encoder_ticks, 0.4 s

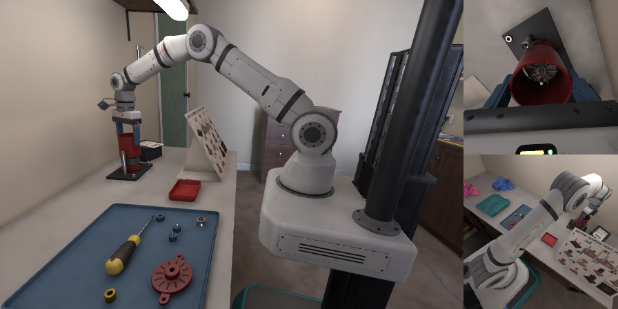R joints 10 52 63 0 64 -88, 740 -125 921, 0 0 -100, 98 -22 0, 80. Torso joints 484. Base. Camera 156 613 1164, 19 -93 -31, -97 -22 6
2166,2642,2768,2046,2779,1051,80,484,0,0,2048

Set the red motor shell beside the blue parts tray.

2166,2635,2761,2046,2793,1051,70,484,0,0,2048
